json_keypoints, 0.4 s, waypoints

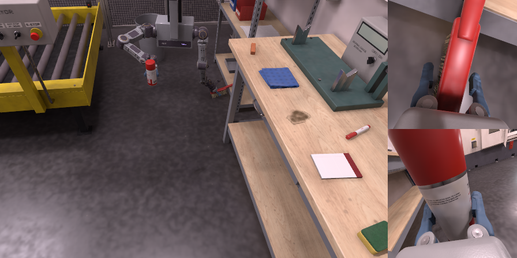R 546 -120 620, 100 8 0, 8 -100 0, 69. L -15 422 49, -16 66 -73, 97 24 0, 68. Base. Camera 2011 177 1658, -68 1 -73, -3 100 4
{"right": {"points": [426.7, -129.2, 620.4, 543.0, -75.9, 620.4, 549.7, -164.2, 620.1]}, "left": {"points": [4.3, 342.8, 137.3, 27.6, 432.4, 49.1, -58.0, 411.6, 49.3]}, "base": [0.0, 0.0, 0.000]}

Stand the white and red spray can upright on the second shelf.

{"right": {"points": [426.7, -129.4, 621.1, 543.2, -79.2, 620.8, 549.4, -161.3, 620.7]}, "left": {"points": [3.9, 342.9, 137.3, 7.9, 427.5, 48.9, -38.9, 416.1, 49.1]}, "base": [0.2, -0.1, 0.000]}
